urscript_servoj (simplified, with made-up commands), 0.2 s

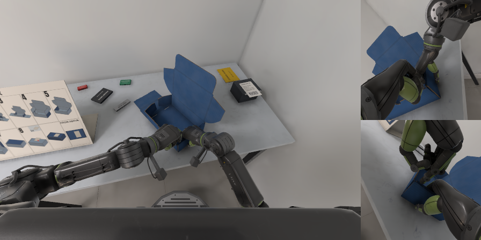R joints -3 9 -24 120 -160 68 165, 377 -30 824, 12 12 -99, 72 67 17, 9, tips 14 35 126, 21 59 126, 4 59 125, -13 59 121, -28 70 109. L joints 26 43 -67 132 5 -47 42, 352 10 892, 28 -29 -92, -64 65 -40, 0, tips 21 -44 80, 17 -49 125, 6 -44 75, -10 -41 66, -22 -39 60. Torso joints 459. Base. Head 0 55. Camera 92 0 1417, 57 0 -82, 0 -100 0
right: servoj([-0.0529, 0.1639, -0.4244, 2.0938, -2.7987, 1.1803, 2.8874])
right: rq_move(230)
right: set_thumb([0.014, 0.035, 0.126])
right: set_index([0.021, 0.059, 0.126])
right: set_middle([0.004, 0.059, 0.125])
right: set_ring([-0.013, 0.059, 0.121])
right: set_little([-0.028, 0.070, 0.109])
left: servoj([0.4549, 0.7557, -1.1695, 2.3058, 0.0808, -0.8245, 0.7341])
left: rq_move(255)
left: set_thumb([0.021, -0.044, 0.080])
left: set_index([0.017, -0.049, 0.125])
left: set_middle([0.006, -0.044, 0.075])
left: set_ring([-0.010, -0.041, 0.066])
left: set_little([-0.022, -0.039, 0.060])
set_torso([0.459])
set_base([0.000, 0.000, 0.0000])
set_head([0.0003, 0.9615])

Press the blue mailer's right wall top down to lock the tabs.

right: rq_move(233)
right: set_thumb([0.014, 0.036, 0.126])
right: set_index([0.021, 0.058, 0.126])
left: servoj([0.4724, 0.7565, -1.1675, 2.3216, 0.1045, -0.8524, 0.7282])
left: set_thumb([0.021, -0.045, 0.081])
left: set_index([0.017, -0.048, 0.125])
left: set_middle([0.006, -0.044, 0.074])
left: set_ring([-0.010, -0.040, 0.066])
left: set_little([-0.022, -0.038, 0.060])
set_base([0.000, 0.000, 0.0004])
